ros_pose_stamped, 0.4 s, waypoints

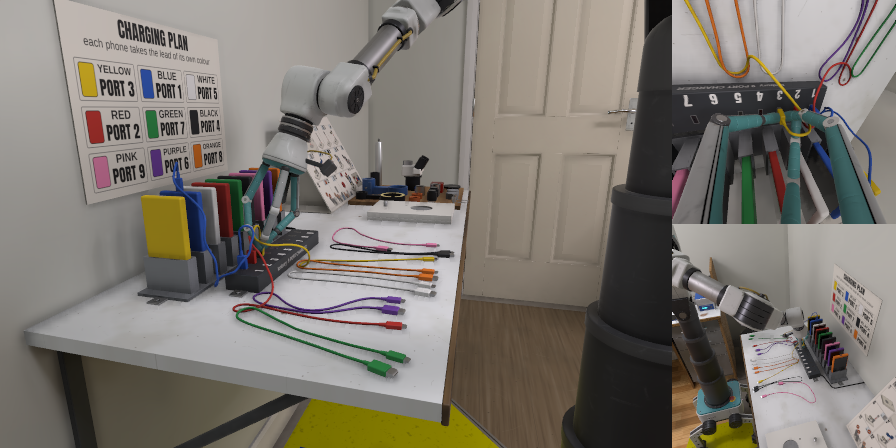R 583 -113 56, 26 30 -92, 41 83 38, 14, tips 0 -12 196, 7 -1 200, 19 11 195. Base. Camera 214 562 286, 30 -92 -25, -95 -30 -2
pose: {position: {x: 0.5826, y: -0.1126, z: 0.0561}, orientation: {x: 0.232, y: 0.952, z: 0.179, w: 0.093}}
gripper: {position: 0.0138}
thumb: {thumb_x: 0.0000, thumb_y: -0.0115, thumb_z: 0.1956}
index: {index_x: 0.0067, index_y: -0.0006, index_z: 0.1998}
middle: {middle_x: 0.0188, middle_y: 0.0109, middle_z: 0.1952}
base: {forward: 0.0000, left: 0.0000, turn_left: 0.000}

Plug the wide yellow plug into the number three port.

pose: {position: {x: 0.5823, y: -0.1122, z: 0.0473}, orientation: {x: 0.233, y: 0.951, z: 0.179, w: 0.092}}
gripper: {position: 0.0726}
thumb: {thumb_x: 0.0000, thumb_y: 0.0224, thumb_z: 0.1803}
index: {index_x: -0.0445, index_y: -0.0256, index_z: 0.1644}
middle: {middle_x: 0.0467, middle_y: -0.0266, middle_z: 0.1655}
base: {forward: -0.0001, left: 0.0000, turn_left: 0.000}
